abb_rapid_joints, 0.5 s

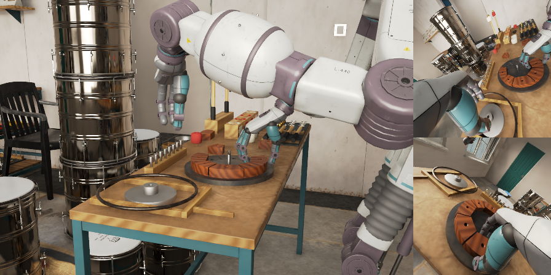R joints 27 26 -69 125 -9 -85 58, 378 75 45, 0 0 -100, 97 24 0, 56, tips 21 20 153, 30 96 155, 6 97 154. L joints 10 47 10 115 73 -81 -35, 520 401 215, 0 0 -100, -64 76 0, 50, tips 21 -23 153, 29 -93 154, 6 -93 154. Torso joints 540. Camera 103 1283 390, 34 -91 -22, -94 -35 1
T_ROB_R: MoveAbsJ [26.9,26.1,-68.6,124.6,-9.0,-84.7,58.5], vmax, fine, tool0;
T_ROB_R: g_MoveTo 55.7;
T_ROB_R: Set_thumb [21.2,20.3,152.8];
T_ROB_R: Set_index [29.9,96.1,154.7];
T_ROB_R: Set_middle [6.0,96.8,154.3];
T_ROB_L: MoveAbsJ [10.1,47.1,10.3,115.0,73.3,-80.7,-35.1], vmax, fine, tool0;
T_ROB_L: g_MoveTo 49.9;
T_ROB_L: Set_thumb [21.4,-22.8,152.9];
T_ROB_L: Set_index [29.4,-93.0,154.3];
T_ROB_L: Set_middle [5.5,-93.2,154.3];
Set_torso [540.3];

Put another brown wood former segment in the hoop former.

T_ROB_R: MoveAbsJ [27.0,26.0,-68.4,125.2,-8.8,-85.4,58.2], vmax, fine, tool0;
T_ROB_R: g_MoveTo 69.2;
T_ROB_R: Set_thumb [21.2,13.3,152.8];
T_ROB_R: Set_index [29.9,102.8,154.6];
T_ROB_R: Set_middle [6.0,102.6,154.2];
T_ROB_L: g_MoveTo 50.1;
T_ROB_L: Set_thumb [21.6,-22.6,152.9];
T_ROB_L: Set_index [29.4,-92.4,154.3];
T_ROB_L: Set_middle [5.3,-93.7,154.3];
